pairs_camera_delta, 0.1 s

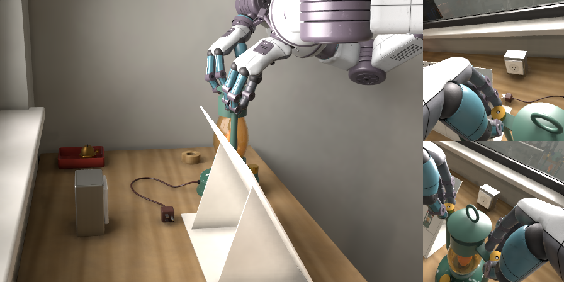R 52 -138 1549, 11 99 7, -87 13 -48, 18, tips 22 37 153, 33 74 154, 9 78 155. L 65 -89 1400, -24 86 45, 62 -22 75, 18, tips 21 -39 153, 34 -79 155, 9 -75 154. Base. Camera 598, 3 -95 -30

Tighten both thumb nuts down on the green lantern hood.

R: position x=+0 y=+0 z=+0 rotation rx=-0.1 ry=+3.3 rz=+1.1 grip=-18 thumb thumb_x=+1 thumb_y=+13 thumb_z=-4 index index_x=+0 index_y=-4 index_z=-1 middle middle_x=-1 middle_y=-6 middle_z=-3 | L: position x=-1 y=+0 z=+0 rotation rx=-0.1 ry=+4.8 rz=+1.5 grip=-18 thumb thumb_x=+1 thumb_y=-11 thumb_z=-3 index index_x=-1 index_y=+9 index_z=-2 middle middle_x=+0 middle_y=+4 middle_z=-2 | base forward=+0 left=+0 turn_left=+0.0
